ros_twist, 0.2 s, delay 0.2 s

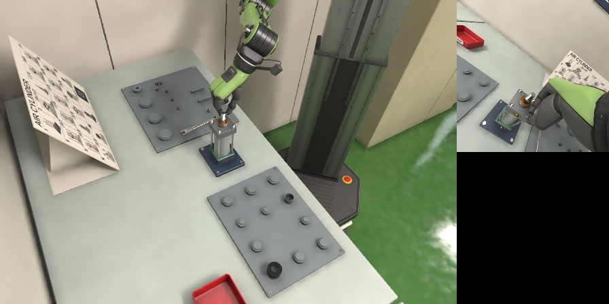R 399 -345 162, -2 -1 -100, 70 -71 -1, 0, tips 15 38 124, 17 57 125, 7 44 64, -10 42 57. Base. Camera 1123 -170 881, -62 -14 -77, -26 97 3

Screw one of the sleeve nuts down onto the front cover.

twist: {linear: {x: -0.003, y: 0.001, z: 0.002}, angular: {x: 0.18, y: -0.06, z: -0.39}}
gripper: {position: 0.000}
thumb: {thumb_x: 0.000, thumb_y: 0.000, thumb_z: 0.000}
index: {index_x: 0.000, index_y: 0.000, index_z: 0.000}
middle: {middle_x: 0.000, middle_y: 0.000, middle_z: 0.000}
ring: {ring_x: 0.000, ring_y: 0.000, ring_z: 0.000}
cmd_vel: {linear: {x: 0.000, y: 0.000}, angular: {z: 0.00}}
